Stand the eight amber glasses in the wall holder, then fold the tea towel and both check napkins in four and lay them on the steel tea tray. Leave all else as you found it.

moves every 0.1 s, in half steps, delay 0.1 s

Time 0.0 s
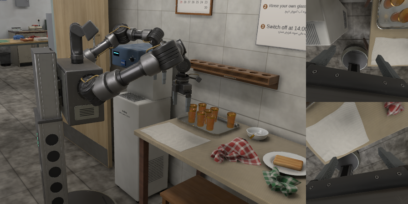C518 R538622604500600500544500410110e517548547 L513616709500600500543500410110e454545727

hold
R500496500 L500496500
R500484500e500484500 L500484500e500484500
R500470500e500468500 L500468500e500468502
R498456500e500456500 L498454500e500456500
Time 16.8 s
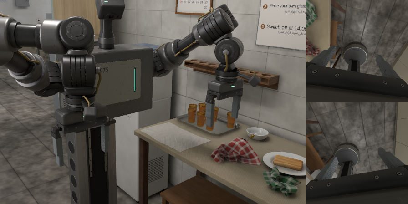C518 R462593416499600500422500437110e401518424 L558586465500600501422500437110e563515526

B500500504
B499500510
B500500517
B500500524
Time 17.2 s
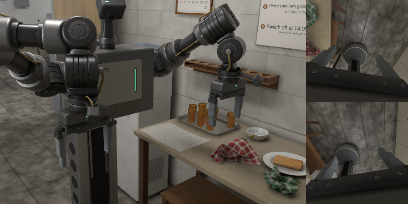C518 R463592417500600500424500435110e405518422 L559585467500600500423500436110e563515529

R506502497 L506504499 B500500531
B500500537
B500500543
R499498504 L499498504 B500500548
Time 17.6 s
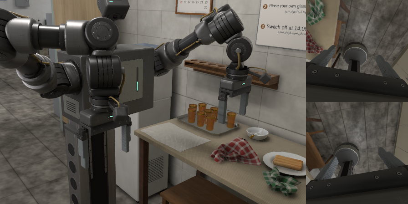C518 R479592418500600500430500428110e420518418 L569586478500600500430500428110e566515542

B500500554
B500500558
R502500500 L502500502 B500500563
B500500568
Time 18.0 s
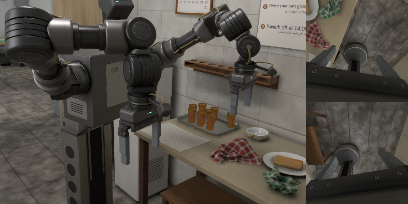C518 R502592425500600500444500417110e446518415 L581586500500600500443500418110e568515563

B500500571
B500500575
R500500502 B500500578
B500500581
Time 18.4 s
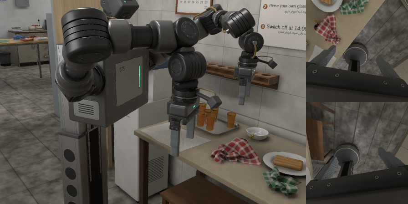C518 R531592440500600500463500407110e479518418 L591586530500600500463500407110e564515590

B500500581
R500498502 B500500584
B500500584
B500500584
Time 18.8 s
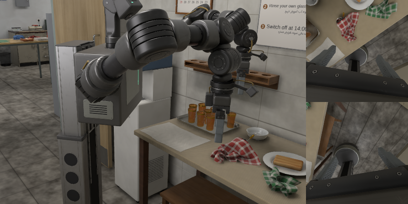C518 R558592465500600500488500401110e514518431 L594586567500600500487500401110e553515618

B500500583
B500500584
B500500582
B500500579
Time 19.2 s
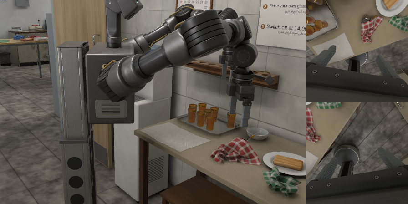C518 R579592496500600500513500401110e544518451 L588586603500600500513500401110e536515642

B500500577
B500500573
B500500570
B500500567
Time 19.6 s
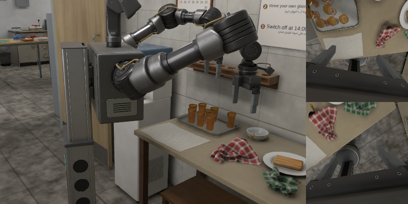C518 R589592523500600500533500406110e562518469 L576586630500600500533500405110e520515656

B500500561
R500500498 B500500557
B500500551
B500500545
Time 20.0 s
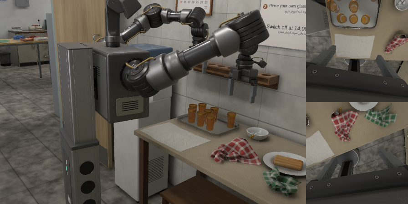C518 R594592551500600500550500414110e577518492 L560586654500600500550500414110e500515668

R499500496 B500500540
L500498498 B500500534
B500500528
B500500521
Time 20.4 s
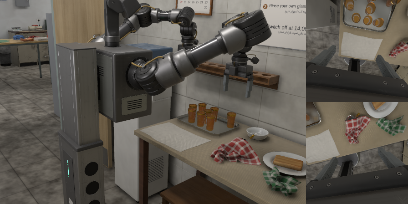C518 R594592570500600500562500421110e586519511 L547586667500600500561500421110e484515674

R500500498 L502500498 B500500514
R501500496 L503500496 B500500507
hold
hold
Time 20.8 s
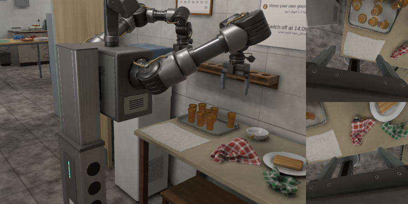C518 R593592575500600500564500423110e587519515 L543586671500600500564500423110e482515674

hold
hold
L500504502500502498500
L502508500501506496500e491496505
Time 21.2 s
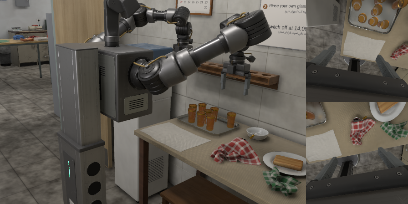C518 R593592575500600500564500423110e587519514 L543586671500600500564500423110e481515675

L504512501503512494500e487494508
L504516503503516492496e484496514
L504522503504518488500e479496519
L506528503504522486493e475496521
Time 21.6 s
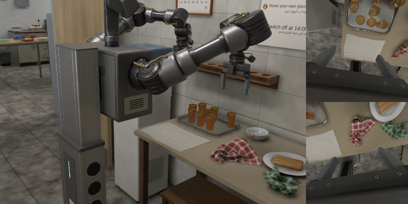C518 R593592575500600500564500423110e587519514 L544588671504600501558499419110e480514676

L508532503504526484500e474504527
L510534503505528480497
L510538503505526478500
L512538504505524476496
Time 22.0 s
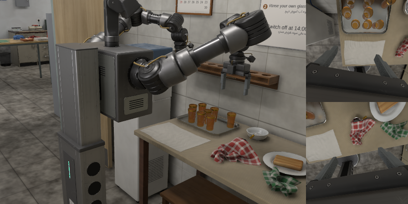C518 R593592575500600500564500423110e587519514 L546596671517598503540496409100e473516684

L512540504505524474500
L512540504506522473497
L512540504506518471500
L512542502504516468496
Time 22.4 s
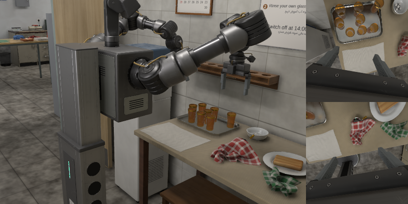C518 R593592575500600500564500423110e587519514 L548604672536593502524493403093e468524693

L514544502504514466500
L514546504506508467496e473552539
L513548506506502467500e479556534
L514548504506500467496e482564532
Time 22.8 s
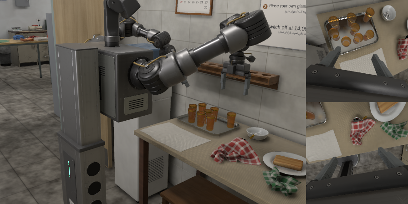C518 R593592575500600500564500423110e587519514 L551614673556582502514493401085e462535701

L513550506506496467500
L513550508508490467495
L513550510508482471500
L511552510507476475496
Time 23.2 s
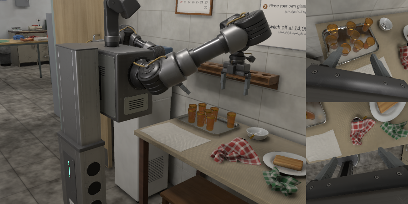C518 R593592575500600500564500423110e587519514 L554624674574567509518494402076e461551706

L509550509509472479500
L507550509508470485496e539556483
L505550511508468489500
L505548511507468491500
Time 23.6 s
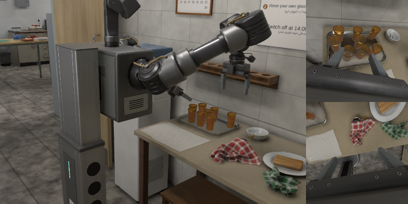C518 R593592575500600500564500423110e587519514 L556635676578556528537496407068e468563704

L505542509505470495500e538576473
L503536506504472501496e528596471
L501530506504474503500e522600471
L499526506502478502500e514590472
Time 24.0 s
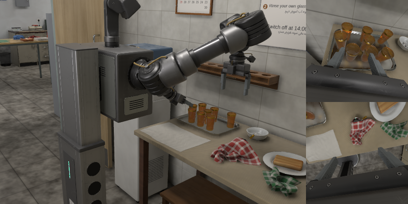C518 R593592575500600500564500423110e587519514 L557643678571553546555498417064e475581698

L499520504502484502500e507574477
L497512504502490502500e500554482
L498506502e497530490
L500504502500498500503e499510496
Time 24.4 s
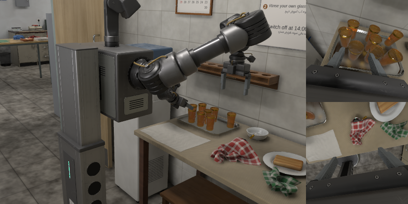C518 R593592575500600500564500423110e587519514 L557647678566553553563500422064e475592694

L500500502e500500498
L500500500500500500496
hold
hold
